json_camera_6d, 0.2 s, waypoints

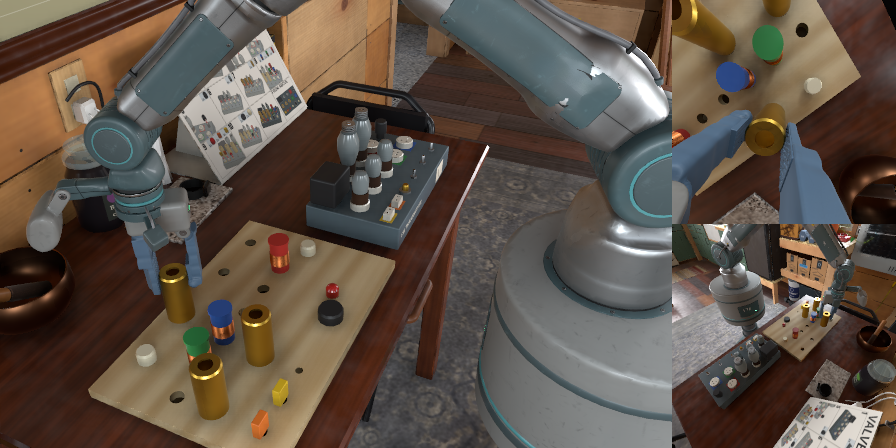R -260 85 878, 0 80 59, -98 11 -15, 40. Camera 696, 0 -80 -59
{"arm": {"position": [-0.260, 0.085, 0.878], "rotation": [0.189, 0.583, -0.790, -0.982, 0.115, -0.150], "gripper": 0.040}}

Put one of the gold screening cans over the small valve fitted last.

{"arm": {"position": [-0.261, 0.080, 0.874], "rotation": [0.189, 0.584, -0.790, -0.982, 0.114, -0.151], "gripper": 0.031}}
